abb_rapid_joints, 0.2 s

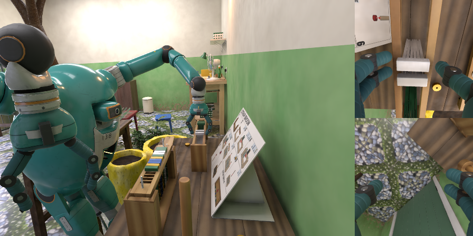R joints 80 125 -62 121 114 -84 -29, 310 -462 294, 0 0 -100, 68 74 0, 84, tips 0 -51 145, 12 50 147, -12 50 147. L joints 119 68 -117 105 -74 59 -126, 479 245 148, 0 0 -100, -100 -5 0, 57, tips 0 38 145, 12 -37 146, -12 -37 146. Torso joints 451. Base. Camera 589 -726 504, -21 94 -28, 98 20 -6
T_ROB_R: MoveAbsJ [80.0,124.8,-62.0,120.6,114.0,-84.1,-29.0], vmax, fine, tool0;
T_ROB_R: g_MoveTo 83.6;
T_ROB_R: Set_thumb [0.0,-50.8,144.9];
T_ROB_R: Set_index [11.5,50.0,146.5];
T_ROB_R: Set_middle [-11.5,49.7,146.6];
T_ROB_L: MoveAbsJ [119.3,68.3,-116.9,104.6,-74.4,59.1,-126.4], vmax, fine, tool0;
T_ROB_L: g_MoveTo 57.4;
T_ROB_L: Set_thumb [0.0,37.6,145.5];
T_ROB_L: Set_index [11.5,-36.6,146.4];
T_ROB_L: Set_middle [-11.5,-37.1,146.1];
Set_torso [450.6];
Set_base [0.0,0.0,0.0];

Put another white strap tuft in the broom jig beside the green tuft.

T_ROB_R: g_MoveTo 84.1;
T_ROB_R: Set_thumb [0.0,-51.1,144.9];
T_ROB_R: Set_index [11.5,50.3,146.4];
T_ROB_R: Set_middle [-11.5,50.7,146.4];
T_ROB_L: g_MoveTo 47.7;
T_ROB_L: Set_thumb [0.0,33.1,145.5];
T_ROB_L: Set_index [11.5,-32.1,146.4];
T_ROB_L: Set_middle [-11.5,-32.7,146.1];
